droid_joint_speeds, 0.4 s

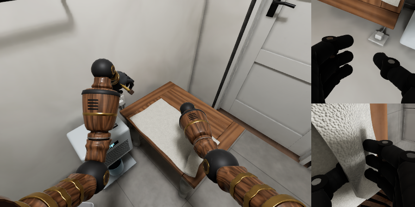R joints 41 -10 34 -25 -105 148, 549 -211 502, -42 -36 -83, -64 -53 56, 3, tips 0 -10 145, 23 9 146, 0 10 148, -23 8 146. L joints 33 -5 96 -1 -95 -39, 708 189 771, 57 -7 -82, -62 62 -48, 26, tips 0 23 145, 23 -21 146, 0 -21 146, -23 -21 146. Torso joints 539. Head 3 46. Camera 131 4 1264, 70 3 -72, 5 -100 0

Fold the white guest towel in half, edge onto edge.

[-0.03, -0.02, 0.22, 0.29, 0.19, 0.12, 1.00, 0.000, 0.000, 0.000, 0.000, 0.000, 0.000, 0.000, 0.000, 0.000, 0.000, 0.000, 0.000, 0.00, 0.00, 0.00, 0.00, 0.00, 0.00, 0.79, 0.000, 0.000, 0.000, 0.000, 0.000, 0.000, 0.000, 0.000, 0.000, 0.000, 0.000, 0.000, 0.000, 0.00, 0.00]
